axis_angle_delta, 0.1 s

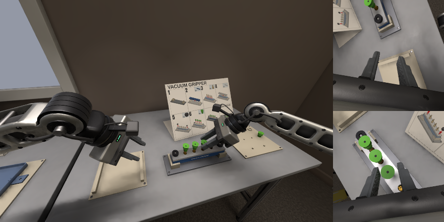R 440 -201 95, 21 58 -79, 94 -33 1, 36. L 377 51 154, 29 -44 -85, -79 40 -48, 36. Base. Camera 130 -10 434, 86 -10 -50, -11 -99 0

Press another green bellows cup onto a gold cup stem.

right position: -0.1 -0.1 0.1; rotation: -0.15 0.99 0.08 0.3; gripper: 3.6
left position: 0.0 0.0 0.0
base: 0.0 0.0 0.0
